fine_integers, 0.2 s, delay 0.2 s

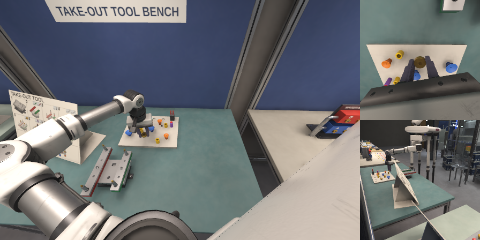R 726 -98 83, 1 0 -100, 31 95 0, 28. Base. Camera 242 -40 627, 62 -35 -70, -49 -87 0
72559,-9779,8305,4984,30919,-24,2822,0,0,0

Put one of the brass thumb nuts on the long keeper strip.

70494,-3510,14115,-5499,30849,31,0,3,4,0
